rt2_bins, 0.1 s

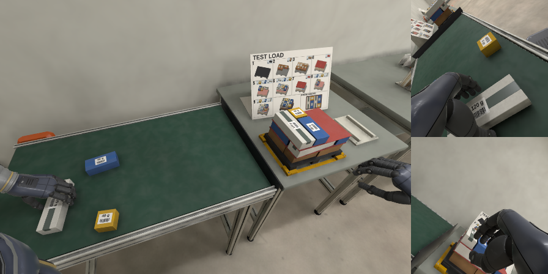R 424 -359 205, 56 44 -70, 55 43 71, 21, tips 15 28 124, 21 65 126, 4 64 125, -13 65 122, -27 67 110. L 325 532 30, 0 0 -100, -34 94 0, 76, tips 15 -1 124, 21 -92 126, 4 -92 125, -13 -93 122, -27 -93 108. Base. Camera 112 11 643, 68 8 -73, 12 -99 0

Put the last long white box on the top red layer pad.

0 128 128 128 128 128 128 198 128 128 128 128 128 128 128 128 128 128 128 128 128 128 128 128 128 128 128 128 128 81 128 121 128 128 135 128 128 135 128 128 135 128 127 136 129 128 128 128
